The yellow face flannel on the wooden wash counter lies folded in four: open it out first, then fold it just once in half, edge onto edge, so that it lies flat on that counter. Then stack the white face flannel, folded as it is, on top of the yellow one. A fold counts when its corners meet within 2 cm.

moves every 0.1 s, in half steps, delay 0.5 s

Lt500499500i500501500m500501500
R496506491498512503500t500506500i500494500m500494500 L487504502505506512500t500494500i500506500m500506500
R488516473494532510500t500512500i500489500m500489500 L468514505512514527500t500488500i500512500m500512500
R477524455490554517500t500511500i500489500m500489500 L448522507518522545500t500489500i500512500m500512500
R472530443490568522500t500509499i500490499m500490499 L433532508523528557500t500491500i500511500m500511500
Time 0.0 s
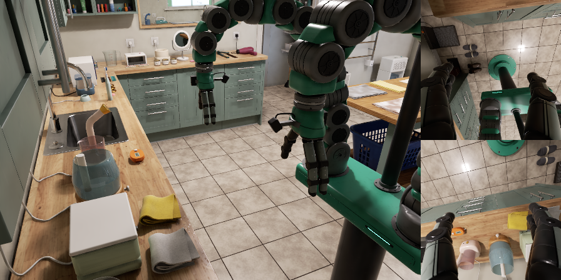C526 R493596499500600500523500403126t500425646i512574647m488574647e554515512 L548589392500600500477500597126t500575645i512426647m488426647e607511410

R469536437488576525500t500507500i500489500m500489500 L425538511524530567500t500493500i500511500m500511500
R470538435487578527500t500506500i500489500m500489500 L423544514521530572500t500494500i500511500m500511500
R471540438484574525500t500506500i500488500m500488500 L427542516517526572500t500494500i500511500m500511500e546584390
R473540441478568522500t500506500i500489500m500489500 L432542514513522570500t500493500i500511500m500511500e529600395
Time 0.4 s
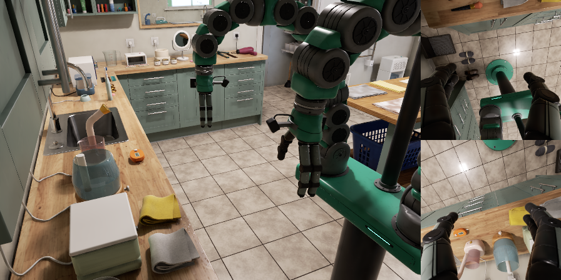C526 R492597496497600498513499401119t500431646i512567647m488567647e554516511 L544590393491600504482494598119t500569646i512433647m488433647e610511407

R475536447477560521500t500507500i500489500m500489500 L440542509512518564500t500493500i500511500m500511500e517614397
R479532456477552517500t500508500i500488500m500488500 L451542509510514556500t500492500i500511500m500511500e510622405
R481530460478544515500t500509500i500488500m500488500 L458538506506510550500t500491500i500505500m500505500e506630416
R482526462479540516500t500509500i500495500m500495500 L462534506504506546500t500491500i500505500m500505500e504640424
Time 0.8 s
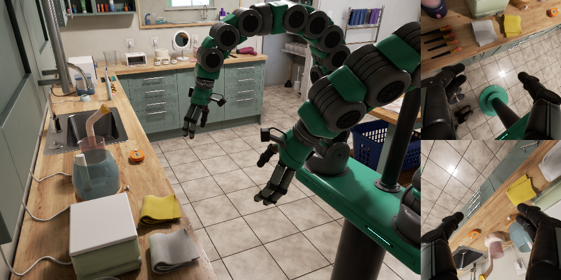C526 R485605482477597497457487411092t500443646i512552647m488552647e559518500 L526598396449582527513476596091t500557646i512449647m488449647e620520387

R485524469483534513500t500509500i500495500m500495500 L468530507503506539500t500491500e500628443
R489518478488524509500t500509500 L478526506502504529500t500501500i500502500m500502500e497596464
R494514483490518506500t500500499i500498500m500498500 L486520504502502522500t500496499i500506499m500506499e494562478
R493510484492518507500t500506499i500493499m500493499 L489516503502502517500i500501500m500501500e493540484
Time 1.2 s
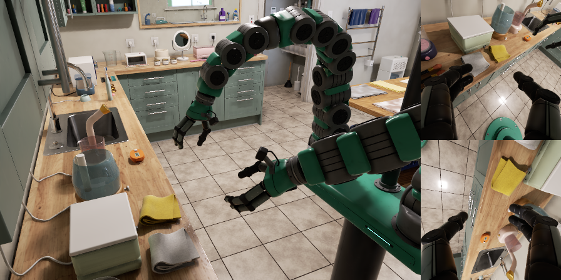C526 R479613472463593494428468439070t500451646i512538647m488538647e562523488 L513606398425553540534479592070t500548646i512462647m488461647e623541367

R491512483492518507500t500503500i500499500m500499500 L489518503502504517500e485532487
R493512484492516507500t500505500 L487518502502504517500t500496500i500501500m500501500e482530487
R494512483490516506500t500503500i500500499m500500499 L487516502502502517500t500498500i500499500m500499500e481530489
R493512484490516506500i500502500m500502500 L486516501502502517500e481532489
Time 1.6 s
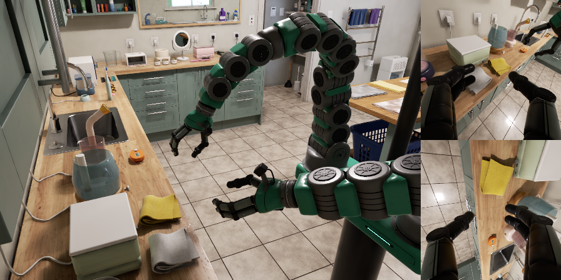C526 R477617466455589493420457459053t500462646i512532647m488532647e564528481 L507611399416532544542487590060t500542646i512464647m488464647e623566355

R489522475485526506500 L486522501500502521500e477542487
R480542459473546508500 L486528501500502528500e473558483
R473560446460562505500 L489528499501500526500e475556484
R470568444454568504500 Le485534489
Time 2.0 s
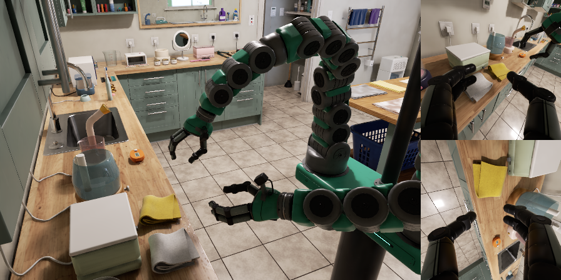C526 R475619462451587494417451472048t500466645i512530647m488530647e565531477 L505614400414521546545491589053t500537645i512467647m488467647e621574352

R471568445451568505500 L498502499
R473568446451566505500
R476570452453564501500
R483570465457556499500
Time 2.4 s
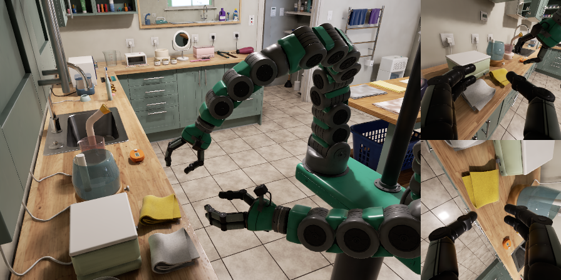C526 R471626455445584494416445502048t500467645i512532647m488532647e566537470 L502619400412506547547498588053t500536645i512466647m488466647e616583349

R488562477463546500500
R493550484470536499500
R494534490482524499500e485518494
R498516496491512500500
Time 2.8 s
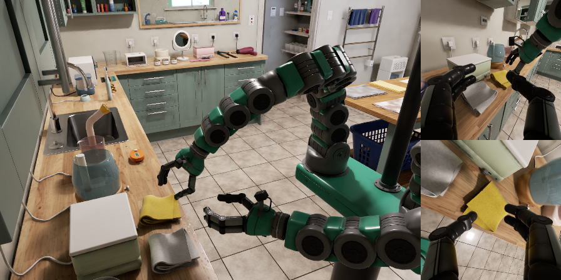C526 R466640444441581495432454558048t500467645i512532647m488532647e563552457 L501620400412503547547500588053t500536645i512466647m488466647e615587348

hold
hold
hold
R500504500
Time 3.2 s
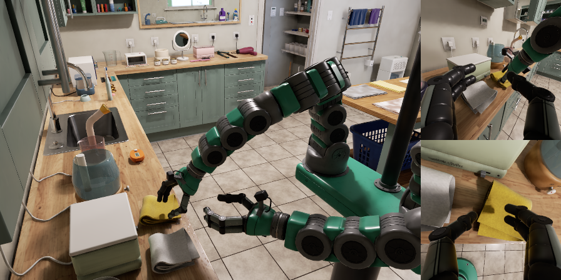C526 R463652439440580494455472585048t500467645i512532647m488532647e559564452 L501620400412503547547500588053t500536645i512466647m488466647e615587348

R501508498500502500500
R502510497
R502510497500502500500
R501512498500502500500
R501512498500504500500
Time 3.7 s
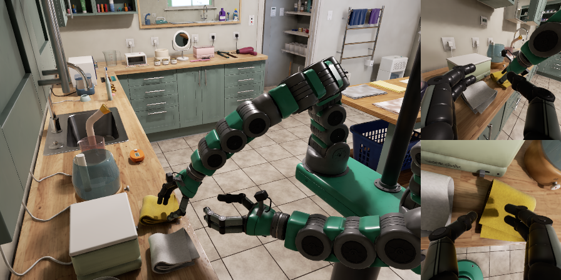C526 R463653439440580494457474587048t500467645i512532647m488532647e558564451 L501620400412503547547500588053t500536645i512466647m488466647e615587348

R501510498e498504496
R501510498e494500499
R501512498e494500499
R500512500
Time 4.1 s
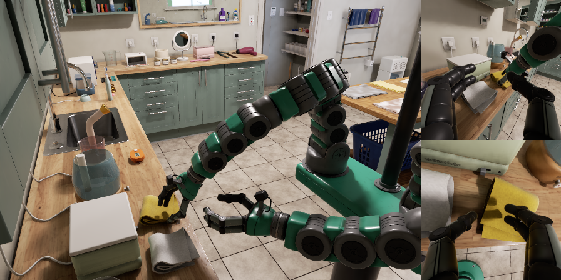C526 R463655439440580495458474587048t500467645i512532647m488532647e558566450 L501620400412503547547500588053t500536645i512466647m488466647e615587348

R500512500
R500512500
R499514502m500499500
R499514502
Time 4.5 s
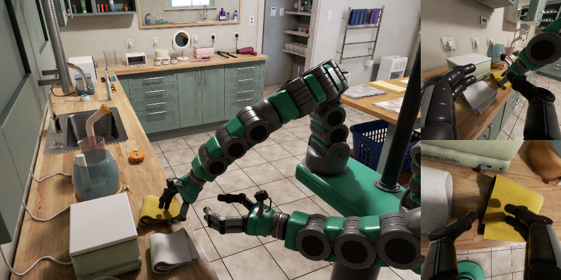C526 R464657438440580496460474588048t500467645i512532647m488532647e558567450 L501620400412503547547500588053t500536645i512466647m488466647e615587348

R500498500
Rm500498500
Rm500497500
hold
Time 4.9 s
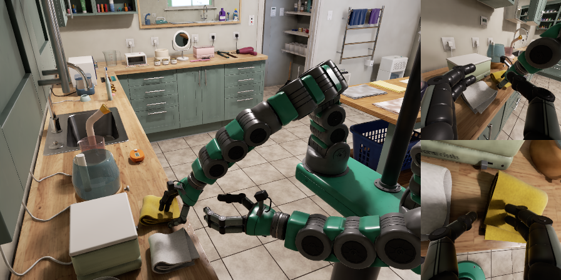C526 R464659438440580496460474588048t500467645i512532647m488532647e557568449 L501620400412503547547500588053t500536645i512466647m488466647e615587348

hold
hold
R498502503t500504500i500495500m500495500
R497502505
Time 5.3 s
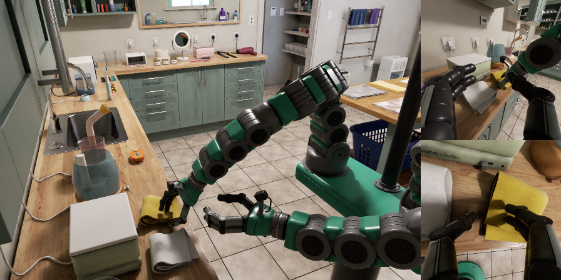C526 R464659438440580496460474588048t500467645i512532647m488533647e558568449 L501620400412503547547500588053t500536645i512466647m488466647e615587348

R497502505t500504500i500495500m500495500
R497500505t500504500i500495500m500495500
R496498507497500498500t500504500i500495500m500495500
R495498509491500495500t500504500i500495500m500495500
R496498507488500493500t500504500i500495500m500495500
R496498507483500493500t500504500i500495500m500496500
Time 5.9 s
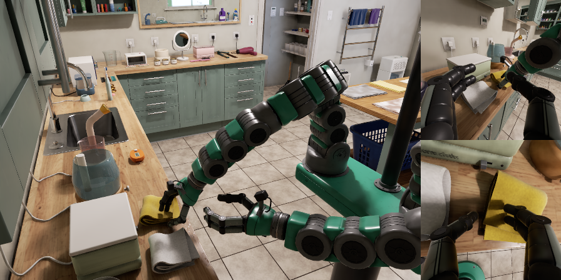C526 R463659439440580496460474588043t500470645i512528647m488530646e557568449 L501620400412503547547500588053t500536645i512466647m488466647e615587348

R496498507480500491500t500504500i500495500m500496500
R496498507478500490500t500504500i500495500m500496500
R496498507480500491500t500504500i500495500m500496500
R498498508482500492500t500504500i500495500m500496500
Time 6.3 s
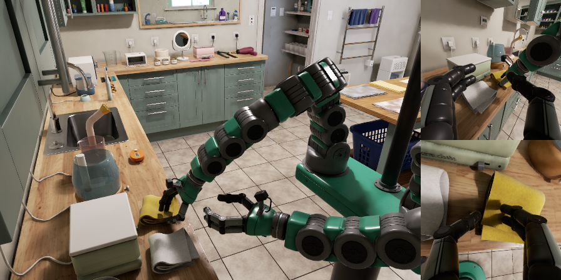C526 R463658440441581494459477588033t500475645i512523647m488526646e555565452 L501620400412503547547500588053t500536645i512466647m488466647e615587348

R498500508485500494500t500504500i500495500m500496500
R497500505490500494500t500504500i500495500m500496500
R497500505t500504501i500495500m500496501
Rt500504501i500495500
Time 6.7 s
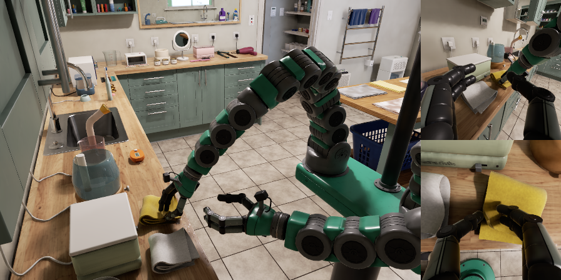C526 R462658441445582485459489590024t500479645i512518647m488522646e545557462 L501620400412503547547500588053t500536645i512466647m488466647e615587348

R497502501t500505500i500495500m500496501
Rt500506500i500494500m500495500
Rt500506500i500494500m500495500
Rt500507499i500493499m500494500
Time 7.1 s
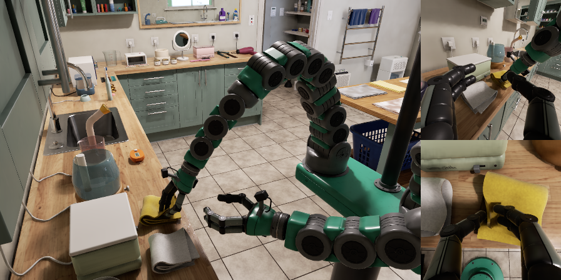C526 R462657442450583475459502591014t500484645i512511647m488518646e538553472 L501620400412503547547500588053t500536645i512466647m488466647e615587348

Rt500502499m500494500
Rt500509496i500491496m500494498
Rt500518491i500485493m500489495
Rt500526486i500480489m500484492
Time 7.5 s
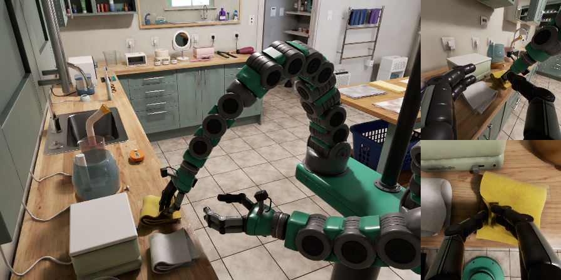C526 R462657443451583475458503591006t500488646i512507648m488515647e538553473 L501620400412503547547500588053t500536645i512466647m488466647e615587348

Rt500526486m500484493
hold
R500498500500498500500i500479489
R498486499504494500500
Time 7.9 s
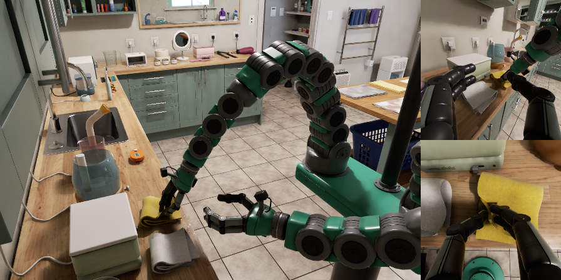C526 R461657443451583475459503591003t500489647i512505648m488512647e538553473 L501620400412503547547500588053t500536645i512466647m488466647e615587348

R498474499512488500500
R495460504522480498500
R493454512531474497500
R490452517534472496500
R489454524536470497500
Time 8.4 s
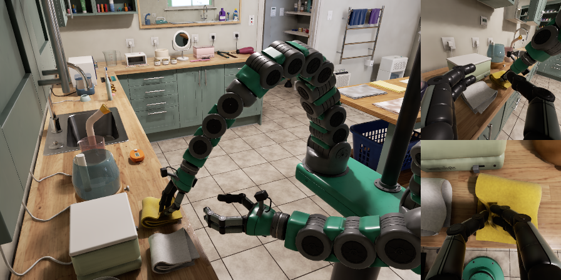C526 R462657443451583474458503591000t500491646i512506648m488510646e537553473 L501620400412503547547500588053t500536645i512466647m488466647e615587348

R487452527536468497500
R489454528537470496500
R487452527537470496500
R485452526537468496500 L499500502
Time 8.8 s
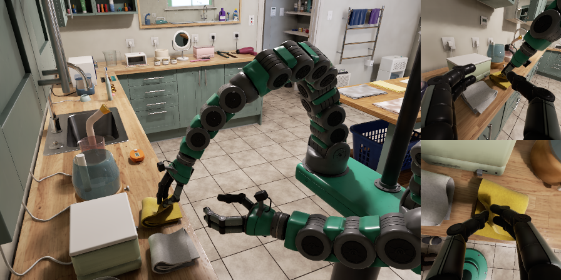C526 R461650444454587481447491584000t500491646i512506648m488510646e542551468 L501620400412503547547500588053t500536645i512466647m488466647e615587348

R486454529535468495500 L491506520e484502507
R486454529534470496500 L481514542e465504517
R484452537529476498500 L474520563e447504530
R481444542522482498500 L468524574e432500540
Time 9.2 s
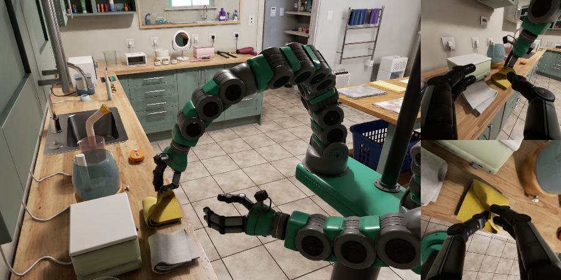C526 R458639450459591497428470563000t500492646i512506649m488510646e543550466 L501620400412503547547500588053t500536645i512466647m488466647e615587348

R477438553 L464528581e419488551
R474432559503498499500 L463526582e416488558
R474432566 L464526583e428506558
R474432566 L465526582e438518557
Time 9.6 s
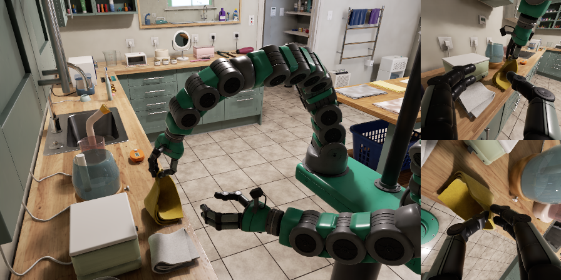C526 R455629456460591512416458536000t500492646i512507649m488510646e542549467 L499622406412503547547500588053t500536645i512466647m488466647e611587350

R472430567 L464526581e434514564
R473430565 L463526582e434512568
R472432567 L464528583
R473434565 L464526581
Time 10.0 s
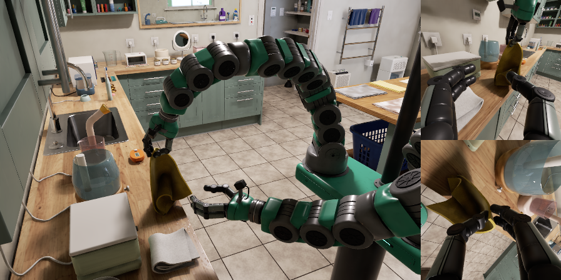C526 R451616468460590516414457528000t500492646i512507649m488510646e539543473 L491627423412503547547500588053t500536645i512466647m488466647e595586360

R476442558 L464524581e439508583
R483456543 L464524581e442506587
R492474523 L471522568
R495492509 L478518552
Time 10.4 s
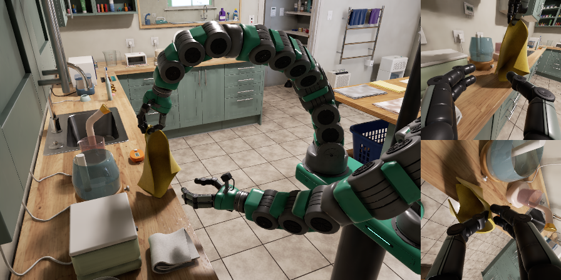C526 R445603480460590516414457528000t500492646i512506649m488510646e535537485 L484632437412503547547500588053t500536645i512466647m488466647e581588373

L488510530
hold
hold
hold
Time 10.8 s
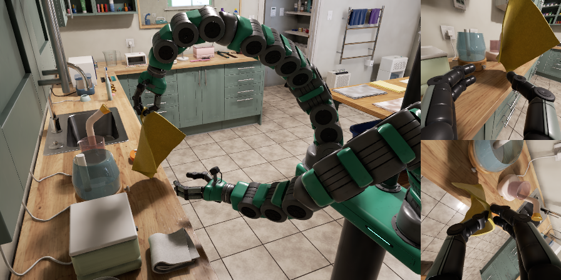C526 R440590493460590516414457528000t500492646i512506649m488510646e530533495 L475638456412503547547500588053t500536645i512466647m488466647e569591389

hold
hold
hold
hold
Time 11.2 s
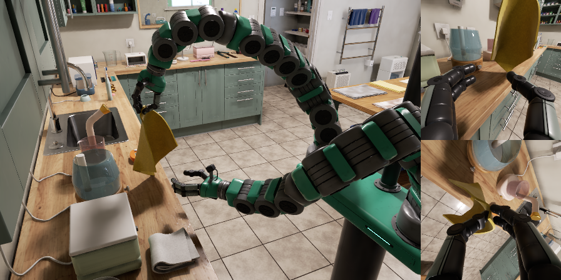C526 R440590493460590516414457528000t500492646i512506649m488510646e529533496 L473640462412503547547500588053t500536645i512466647m488466647e565593396

hold
hold
hold
hold
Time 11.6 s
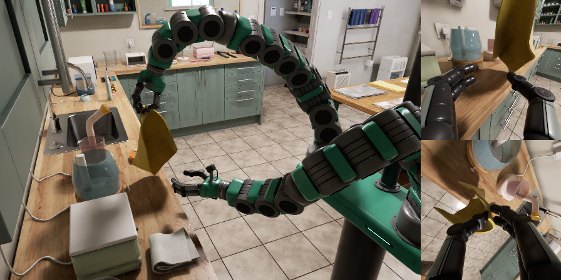C526 R440590493460590516414457528000t500492646i512506649m488510646e529533496 L473640462412503547547500588053t500536645i512466647m488466647e565592396

hold
hold
hold
hold
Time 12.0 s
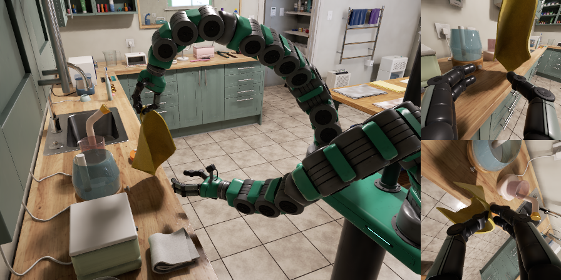C526 R440590493460590516414457528000t500492646i512506649m488510646e529533496 L473640462412503547547500588053t500536645i512466647m488466647e565592396

hold
hold
hold
hold
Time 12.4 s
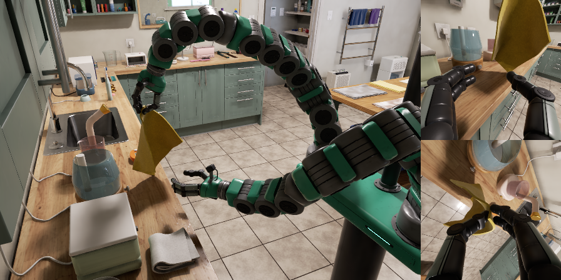C526 R440590493460590516414457528000t500492646i512506649m488510646e529533496 L473640462412503547547500588053t500536645i512466647m488466647e565592396

hold
hold
hold
hold
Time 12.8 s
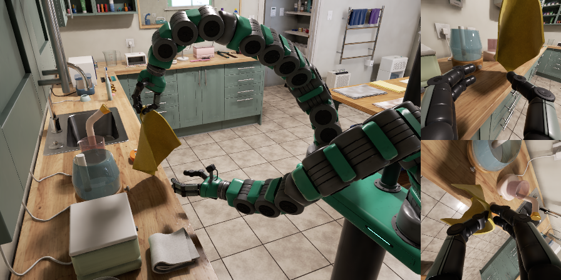C526 R440590493460590516414457528000t500492646i512506649m488510646e529533496 L473640462412503547547500588053t500536645i512466647m488466647e565592396

hold
hold
hold
hold
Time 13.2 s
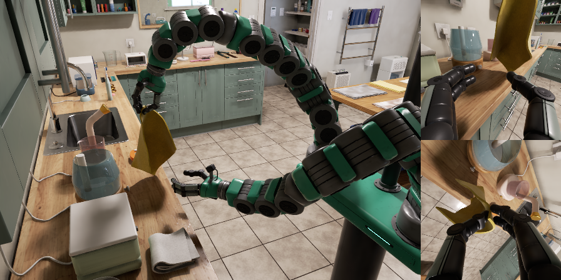C526 R440590493460590516414457528000t500492646i512506649m488510646e529533496 L473640462412503547547500588053t500536645i512466647m488466647e565592396

hold
hold
hold
hold
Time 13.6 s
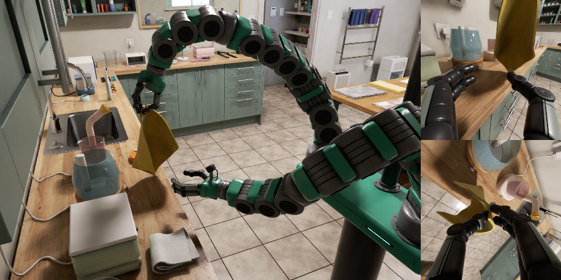C526 R440590493460590516414457528000t500492646i512506649m488510646e529533496 L473640462412503547547500588053t500536645i512466647m488466647e565592396

hold
hold
hold
hold
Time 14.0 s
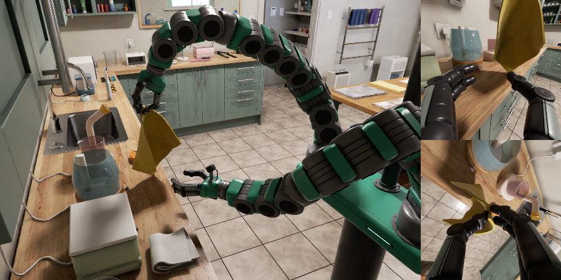C526 R440590493460590516414457528000t500492646i512506649m488510646e529533496 L473640462412503547547500588053t500536645i512466647m488466647e565592396

hold
hold
hold
hold
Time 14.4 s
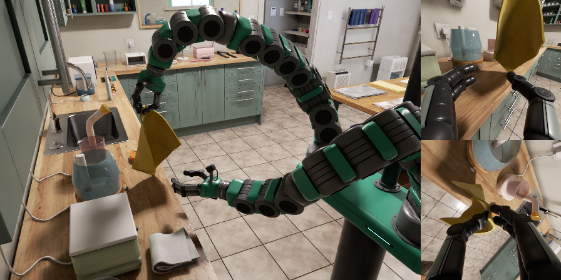C526 R440590493460590516414457528000t500492646i512506649m488510646e529533496 L473640462412503547547500588053t500536645i512466647m488466647e565592396

hold
hold
hold
hold
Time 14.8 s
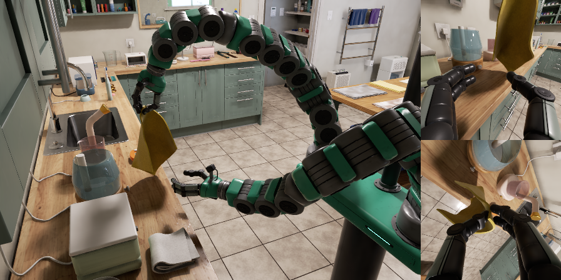C526 R440590493460590516414457528000t500492646i512506649m488510646e529533496 L473640462412503547547500588053t500536645i512466647m488466647e565592396

hold
hold
hold
hold
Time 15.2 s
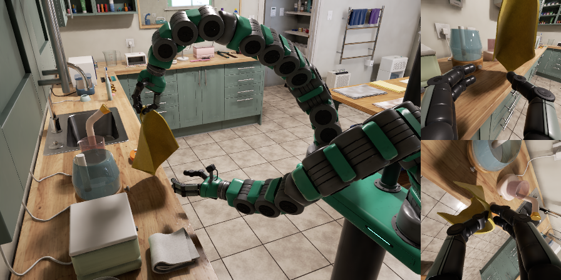C526 R440590493460590516414457528000t500492646i512506649m488510646e529533496 L473640462412503547547500588053t500536645i512466647m488466647e565592396

hold
L477502512501504507500t500495500i500505500m500505500
L456504526499506513500
L438506541499508518500t500495500i500505500m500505500
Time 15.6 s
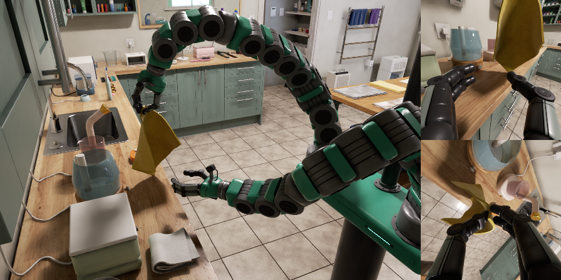C526 R440590493460590516414457528000t500492646i512506649m488510646e529533496 L473640462412503547547500588053t500536645i512466647m488466647e565592396

L428506547500510521500t500495500i500505500m500505500
L427504548499508518500t500495500i500505500m500505500
L435500546499504513500t500495500i500505500m500505500
L441494543t500495500i500505500m500505500
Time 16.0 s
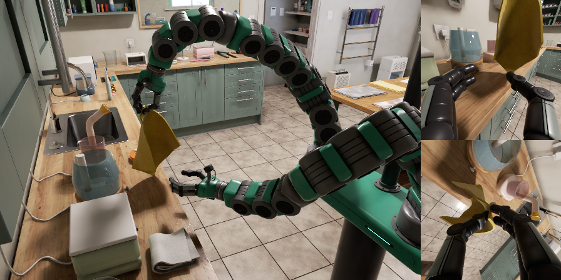C526 R440590493460590516414457528000t500492646i512506649m488510646e529533496 L470640463412500548548501588049t500534645i512468647m488468647e563593398

L448492539t500496500i500505500m500505500
L455494532t500496500i500505500m500505500
L467498525t500496500i500505500m500505500
L483496513t500496500i500505500m500505500
